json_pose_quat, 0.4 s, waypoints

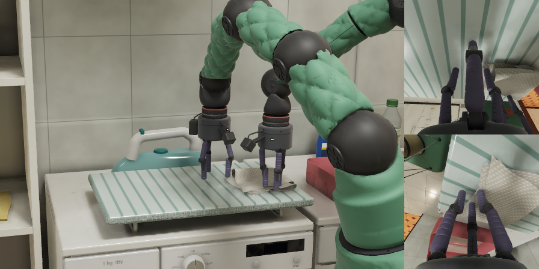R 502 143 88, 0 0 -100, 55 84 0, 26. L 631 256 86, 0 0 -100, 55 -84 0, 61. Camera -948 759 592, 93 -28 -24, -28 -96 1
{"right": {"position": [0.502, 0.143, 0.088], "rotation": [0.001, -0.286, -0.958, -0.001], "gripper": 0.026}, "left": {"position": [0.631, 0.256, 0.086], "rotation": [0.002, -0.958, -0.287, -0.001], "gripper": 0.061}}

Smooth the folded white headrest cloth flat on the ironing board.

{"right": {"position": [0.501, 0.143, 0.075], "rotation": [0.000, -0.286, -0.958, -0.002]}, "left": {"position": [0.631, 0.256, 0.073], "rotation": [0.002, -0.958, -0.287, -0.002]}}
